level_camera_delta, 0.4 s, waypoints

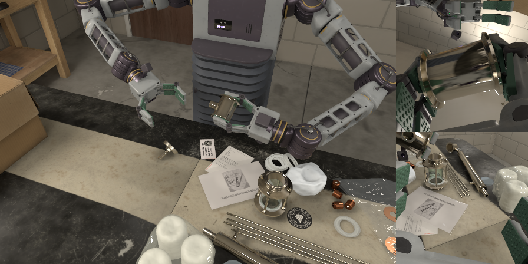R -87 556 710, 65 23 -72, -76 20 -62, 112. L 74 525 677, -90 -16 41, -42 54 -73, 64. Camera 1515, 0 67 74, 100 0 0

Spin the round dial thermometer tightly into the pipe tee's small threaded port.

R485514495504513499500 L500500500500500500490
